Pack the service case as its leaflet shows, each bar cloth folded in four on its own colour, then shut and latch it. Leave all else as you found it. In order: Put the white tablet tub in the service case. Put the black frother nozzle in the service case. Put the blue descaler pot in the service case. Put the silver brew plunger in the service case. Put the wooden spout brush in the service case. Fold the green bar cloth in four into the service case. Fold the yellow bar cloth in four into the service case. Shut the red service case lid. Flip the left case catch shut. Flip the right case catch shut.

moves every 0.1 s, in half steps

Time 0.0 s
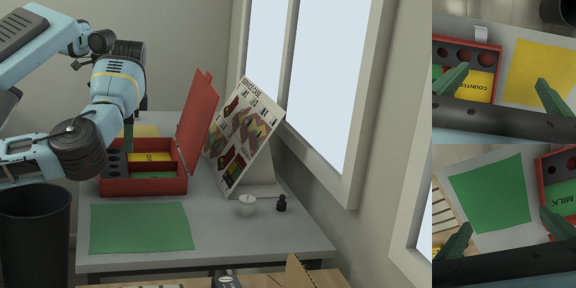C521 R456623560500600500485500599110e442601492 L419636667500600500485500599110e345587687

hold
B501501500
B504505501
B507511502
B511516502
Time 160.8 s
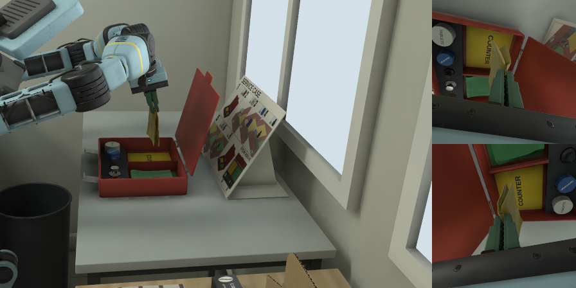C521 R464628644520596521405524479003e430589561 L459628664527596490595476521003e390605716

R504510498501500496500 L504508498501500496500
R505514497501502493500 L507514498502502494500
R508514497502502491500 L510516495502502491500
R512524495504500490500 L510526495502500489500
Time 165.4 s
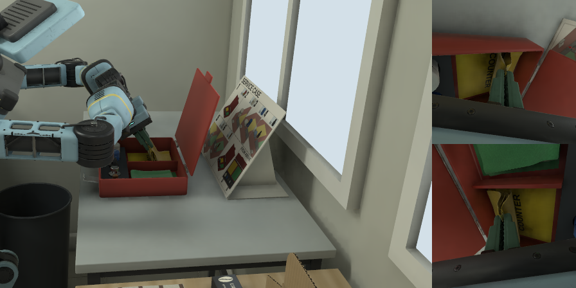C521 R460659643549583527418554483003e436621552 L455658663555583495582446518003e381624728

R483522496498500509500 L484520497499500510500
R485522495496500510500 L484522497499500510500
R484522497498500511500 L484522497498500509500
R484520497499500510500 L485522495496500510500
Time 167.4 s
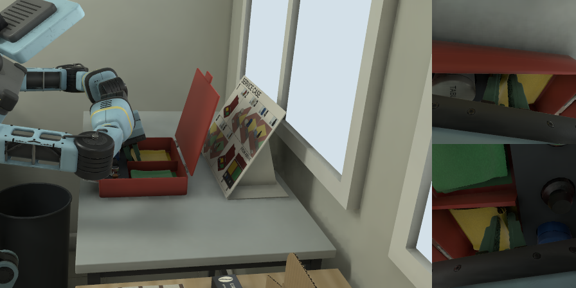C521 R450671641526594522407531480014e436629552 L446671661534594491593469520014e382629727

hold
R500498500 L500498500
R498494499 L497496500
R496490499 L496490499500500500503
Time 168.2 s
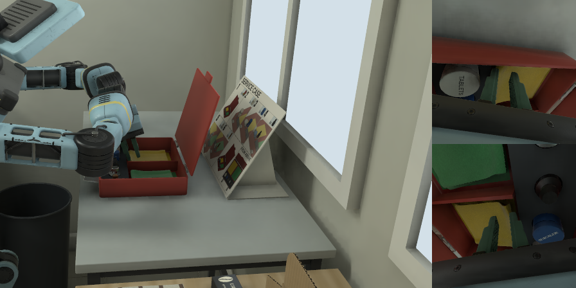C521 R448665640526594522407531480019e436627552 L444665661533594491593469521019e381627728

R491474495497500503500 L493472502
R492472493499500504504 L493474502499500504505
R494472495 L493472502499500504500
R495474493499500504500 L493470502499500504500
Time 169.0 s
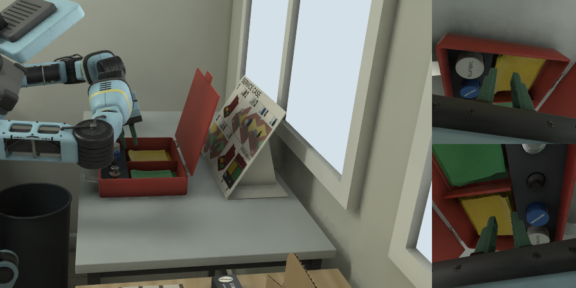C521 R446655638521595521405526480023e436622551 L441655663528595490594474520025e381621728

R500500500 L500500500500500500500
L500500500500500500497
R500500500500500500497 L500502500
hold
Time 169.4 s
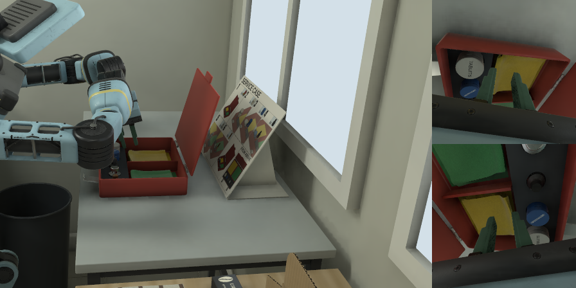C521 R446655638522595521406526480026e436622551 L441655663528595490594474520026e381621728

hold
hold
R498490493502498501500 L500488500498500499500e499488502
R496476483503496503495 L501472498498500496504
R492464472506492502500 L503458497500500494500
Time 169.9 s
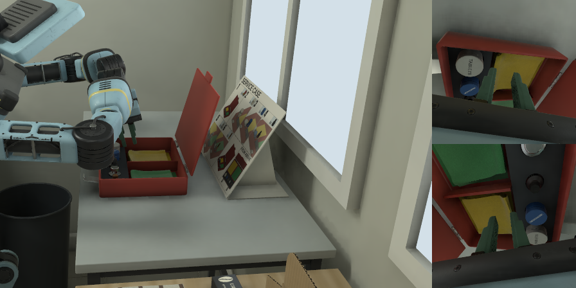C521 R446653636521595523406525479021e436621549 L441652663530595489594473520030e381619729

R488460465509490502496 L508450494500500494504
R486470458511490502500 L514442493498500493500
R484484454513492503497e494504437 L518434494498502490500
R481496452513496506500 L522434490498502490500
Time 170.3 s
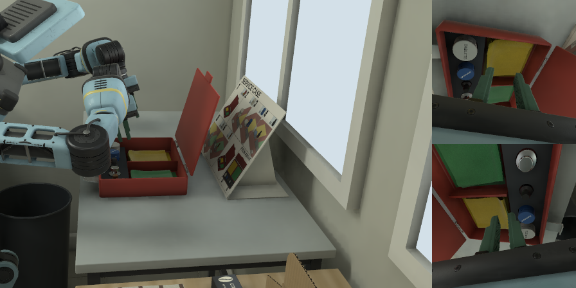C521 R442646627517593532407526474014e436621537 L444640662535593488593468520034e382614727

R477500451515498507497 L527434487496502489505
R475504449516498506500 L534438485496502489500
R474502448516500506500 L539436486496502489500
R474502448516500506500 L543436484496502489500
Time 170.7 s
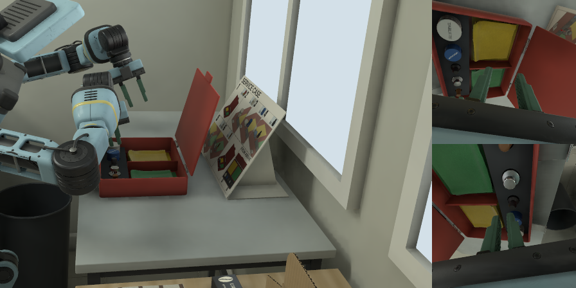C521 R438646618513590541406525476011e432626521 L450627659541590486590462520039e386608722

R475504449516498506496 L546438484496504489504
R478506449515498507500 L548440484496504489500e515468471
R478508449515498507497 L548444484496502489503
R478508452516498506500 L550448482496502489500
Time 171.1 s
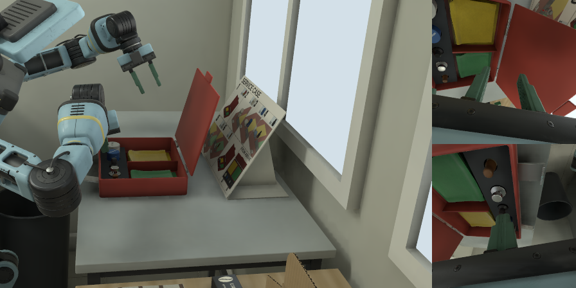C521 R432648605508584553405523478000e424631505 L461613655548586482587455519046e389601716

R477508453516498506500 L551450484496502489500
R479510458515498505500 L554456483498502487500
R480514459513498503500 L555460482498502487500
R482520460512498505500 L557462483498502487500
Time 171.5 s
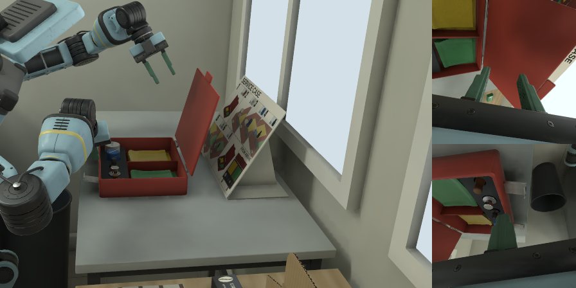C521 R427650596505578562405523480000e412633490 L473603651555581479584448518046e393597707

R483526462512498505500 L561460484498502490503
R485532463511498502500 L565460483498502490500
R486536464511496502500 L565466483498502487503
R487534470510496504500 L561472484499502489500
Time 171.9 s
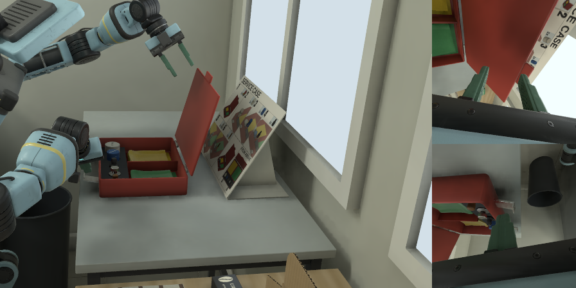C521 R424655588503573568405522480000e398631478 L485595648559577477581443518050e397592694

R490530475509498502500 L553480488499502492500
R493522481 L538486490498502493500
R495514488504500501500 L524492497500500494500
L513496501
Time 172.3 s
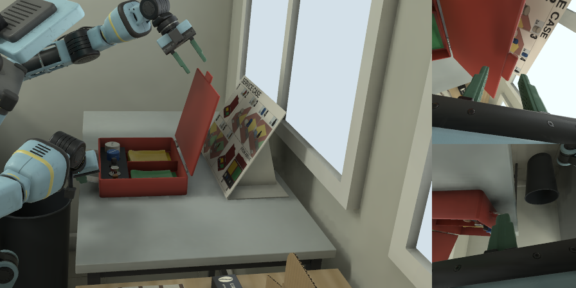C521 R422661583501569573405522480000e390628473 L495591645563573475577439517050e399590684

hold
R500500500
hold
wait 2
L501502498
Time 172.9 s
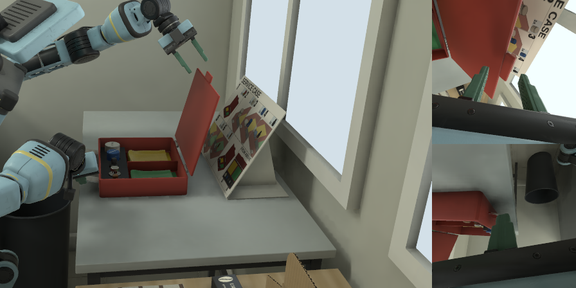C521 R422662583501569573405522480000e390628473 L496591645564573476577438517050e399590684

L504506498
L507508498
L507508498
L508508497
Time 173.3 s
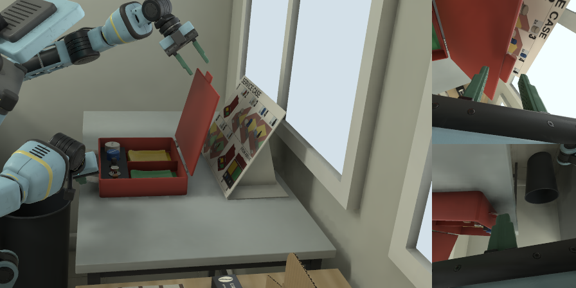C521 R422662583501569573405522480000e390628473 L497592645564573476577438517050e399590683

L508508497
L507508495
L505508497
L507508498
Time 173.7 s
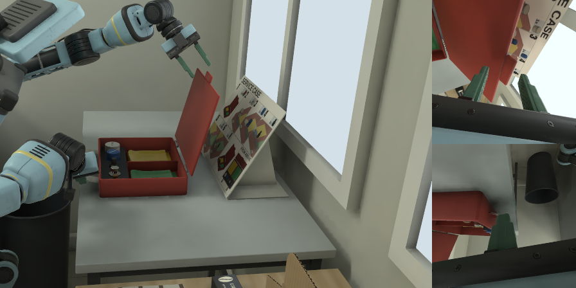C521 R422662583501569573405522480000e390628473 L498594644564573476577438517050e400591681

L507508498
L507508498
L507508498
L505508497
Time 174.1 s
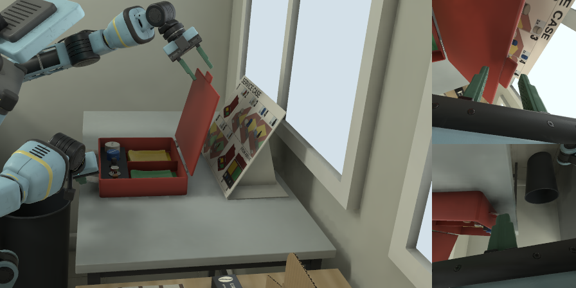C521 R422662583501569573405522480000e390628473 L500596644564573476577438517050e400591679

L507508495
L507510495
L505510497
L506510500
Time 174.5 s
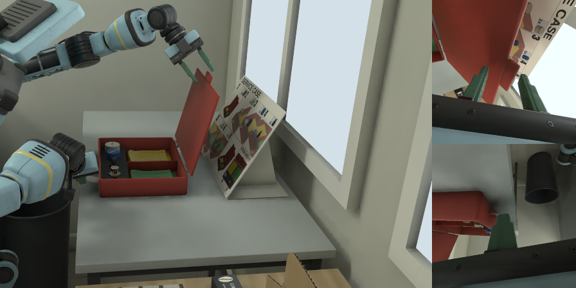C521 R422662583501569573405522480000e390628473 L501598643564573475577438517050e401592678

L506510500
L505510497
L505508497
L505506497
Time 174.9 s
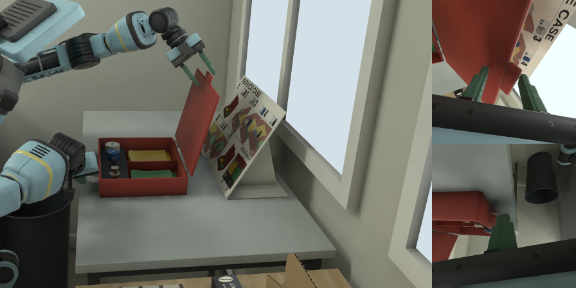C521 R422662583501569573405522480000e390628473 L502600642564573476577438517050e401593677

L498502499
L491498498
L489496498499500502500
L489496498
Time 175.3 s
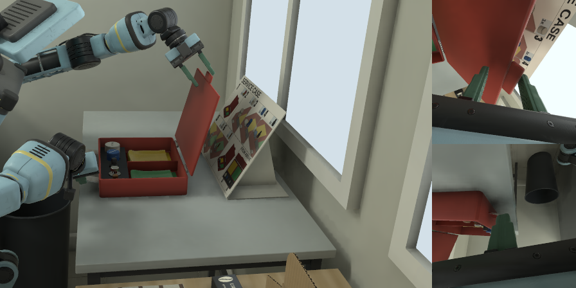C521 R422662583501569573405522480000e390628473 L501600642564573475577439517050e401594679

L489496498
L490496499
L490496499499500502500e495492512
L489496498
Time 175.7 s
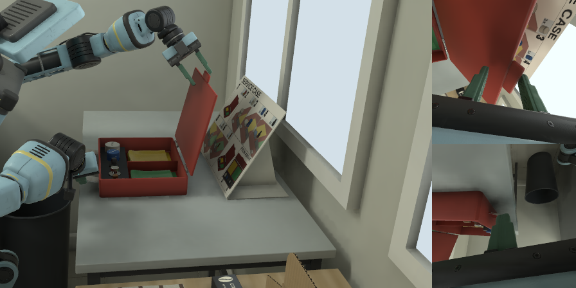C521 R422662583501569573405522480000e390628473 L499599641563573475578439517050e401593681

L489496498500500503500
L489496498
L490496496
L490496499499500502500
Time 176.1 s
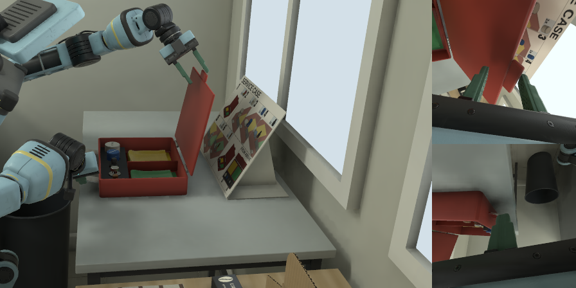C521 R422662583501569573405522480000e390628473 L497598641562574475578440517050e400592683

L490498499
L489498498
L490498496
L490498496500500503500
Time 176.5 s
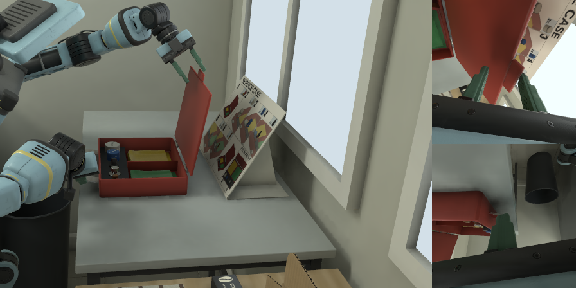C521 R422662583501569573405522480000e390628473 L495598641562574475579441518050e400593685

L491498498
hold
hold
hold
hold
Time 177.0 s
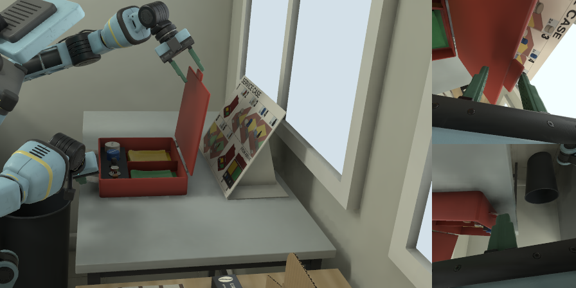C521 R422662583501569573405522480000e390628473 L493597640561575475579442518050e400592685

L491500498
L483498496499500502496
L476498495499500504500
L470498492499502504496
